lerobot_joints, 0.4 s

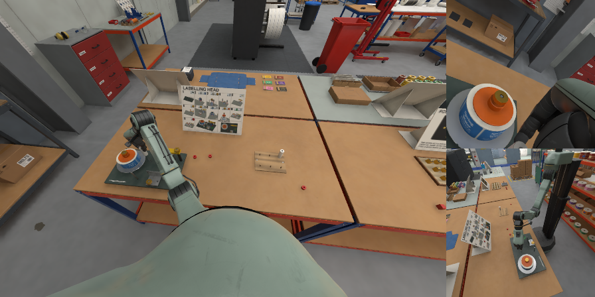R joints -41 37 88 17 -92 -22, 538 503 147, 0 0 -100, 35 93 0, 7, tips 19 38 148, 21 76 150, 8 54 76, -13 52 67. Torso joints 656. Base. Head 7 52. Camera 105 9 769, 61 8 -79, 12 -99 0
{"j1.pos": -41.2, "j2.pos": 37.2, "j3.pos": 88.2, "j4.pos": 16.6, "j5.pos": -91.6, "j6.pos": -22.4, "grip.pos": 6, "thumb_x.pos": 19.5, "thumb_y.pos": 38.3, "thumb_z.pos": 148.5, "index_x.pos": 21.0, "index_y.pos": 75.6, "index_z.pos": 149.6, "middle_x.pos": 8.2, "middle_y.pos": 53.8, "middle_z.pos": 75.8, "ring_x.pos": -13.3, "ring_y.pos": 51.6, "ring_z.pos": 67.3, "t1.pos": 655.9, "forward.pos": 0.0, "left.pos": 0.0, "turn_left.pos": 0.0, "pan.pos": 7.1, "tilt.pos": 51.9}

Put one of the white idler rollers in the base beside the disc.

{"j1.pos": -41.3, "j2.pos": 36.9, "j3.pos": 88.2, "j4.pos": 16.4, "j5.pos": -91.1, "j6.pos": -22.6, "grip.pos": 0, "thumb_x.pos": 20.7, "thumb_y.pos": 52.2, "thumb_z.pos": 144.6, "index_x.pos": 22.9, "index_y.pos": 62.3, "index_z.pos": 145.7, "middle_x.pos": 8.2, "middle_y.pos": 53.0, "middle_z.pos": 76.4, "ring_x.pos": -13.3, "ring_y.pos": 50.8, "ring_z.pos": 67.9, "t1.pos": 655.8, "forward.pos": -0.2, "left.pos": 0.0, "turn_left.pos": 0.0, "pan.pos": 7.1, "tilt.pos": 52.0}
